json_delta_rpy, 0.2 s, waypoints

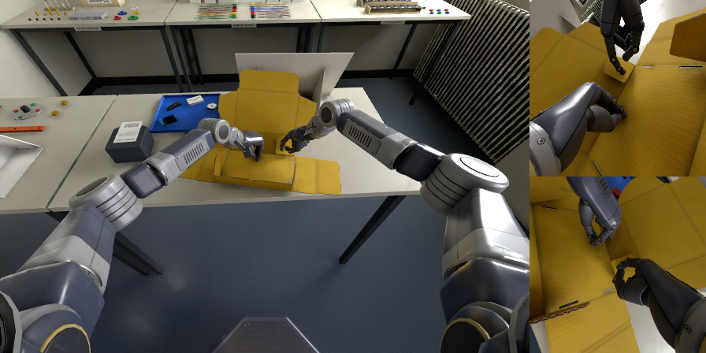R 646 -110 896, -13 -3 -99, 79 60 -12, 0, tips 33 79 95, 29 108 121, 5 40 64, -10 38 59, -22 37 55. L 666 34 866, 7 -6 -100, -70 70 -9, 0, tips 15 -49 122, 24 -47 124, 5 -46 123, -10 -43 56, -22 -42 51. Base. Head 0 52. Camera 108 -1 1463, 62 0 -78, 0 -100 0

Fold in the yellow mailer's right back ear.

{"right": {"position": {"x": 14.2, "y": 8.1, "z": -11.1}, "rotation": {"roll": -4.2, "pitch": 0.7, "yaw": 0.7}, "thumb": {"thumb_x": -0.2, "thumb_y": -0.8, "thumb_z": -0.4}, "index": {"index_x": 0.3, "index_y": 0.9, "index_z": -0.4}, "middle": {"middle_x": 0.0, "middle_y": 0.0, "middle_z": -0.1}, "ring": {"ring_x": 0.0, "ring_y": 0.1, "ring_z": -0.2}, "little": {"little_x": -0.2, "little_y": -0.1, "little_z": 0.7}}, "left": {"position": {"x": -1.8, "y": 2.3, "z": -9.4}, "rotation": {"roll": 0.7, "pitch": 0.6, "yaw": 0.0}, "thumb": {"thumb_x": 4.3, "thumb_y": -26.7, "thumb_z": -16.2}, "index": {"index_x": -5.3, "index_y": 14.4, "index_z": -7.8}, "middle": {"middle_x": -0.4, "middle_y": 12.4, "middle_z": -8.0}, "ring": {"ring_x": -0.1, "ring_y": -0.2, "ring_z": -0.3}, "little": {"little_x": 0.4, "little_y": 0.0, "little_z": 0.2}}, "base": {"forward": 0.1, "left": 0.0, "turn_left": 0.0}, "head": {"pan": 0.1, "tilt": -0.2}}
